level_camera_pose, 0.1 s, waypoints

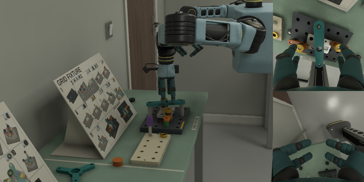R 240 446 1933, 0 100 0, 87 0 -49, 30, tips 19 -23 109, 19 23 109, -19 23 109, -19 -22 109. L 95 488 1463, -1 100 -1, -4 1 100, 109, tips 19 62 132, 19 -63 132, -19 -63 132, -19 63 132. Base. Camera 596, -1 30 95, 100 5 0
R560612733500600500587500451030t500500500i500500500m500500500r500500500 L524622616499600499496501600109t500500500i500500500m500500500r500500500 B500500500

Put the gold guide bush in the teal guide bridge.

R560612733500600500588500452030m500499499 L529620607501600500514500599082t500485499i500514499m500515499r500486499
